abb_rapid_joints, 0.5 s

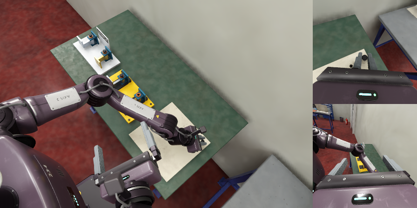R joints 71 46 -8 144 -77 17 -75, 319 -21 1462, 31 88 -36, 93 -20 30, 110. L joints 71 5 -103 61 -25 -28 -76, 659 -98 968, 63 -31 -72, -44 -90 0, 17. Torso joints 886. Camera 289 -165 1929, 28 33 -90, 81 -59 4
T_ROB_R: MoveAbsJ [71.3,46.0,-8.0,144.0,-77.0,17.2,-75.1], vmax, fine, tool0;
T_ROB_R: g_MoveTo 110.0;
T_ROB_L: MoveAbsJ [70.5,5.2,-102.7,60.5,-24.5,-27.6,-75.5], vmax, fine, tool0;
T_ROB_L: g_MoveTo 16.6;
Set_torso [886.2];

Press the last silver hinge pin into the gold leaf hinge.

T_ROB_R: MoveAbsJ [71.5,46.0,-8.1,144.0,-77.0,17.3,-75.0], vmax, fine, tool0;
T_ROB_L: MoveAbsJ [74.2,7.5,-100.3,66.1,-29.7,-29.2,-72.8], vmax, fine, tool0;
T_ROB_L: g_MoveTo 0.0;
